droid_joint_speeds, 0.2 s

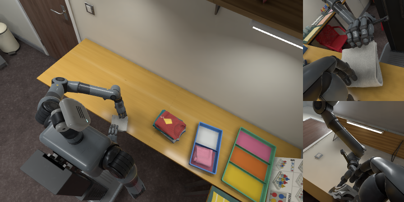R joints -8 28 -66 80 -137 -69 149, 304 35 846, 86 41 -30, 27 13 95, 39, tips 17 19 123, 26 74 125, 6 75 125, -15 75 121. L joints 45 49 -68 107 89 -64 -66, 432 67 853, 7 8 -99, 52 85 10, 44, tips 17 -17 123, 26 -77 125, 6 -77 124, -15 -77 121. Torso joints 739. Base. Camera -33 -331 2115, 48 16 -86, 49 -86 11

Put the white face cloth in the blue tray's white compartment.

[0.05, -0.05, -0.01, -0.14, -0.09, -0.19, 0.08, 0.59, 0.000, 0.000, 0.000, 0.000, 0.000, 0.000, 0.000, 0.000, 0.000, 0.000, 0.000, 0.000, 0.00, 0.00, 0.00, 0.00, 0.00, 0.00, 0.00, 0.54, 0.000, 0.000, 0.000, 0.000, 0.000, 0.000, 0.000, 0.000, 0.000, 0.000, 0.000, 0.000, 0.000, 0.000, 0.000, 0.00]
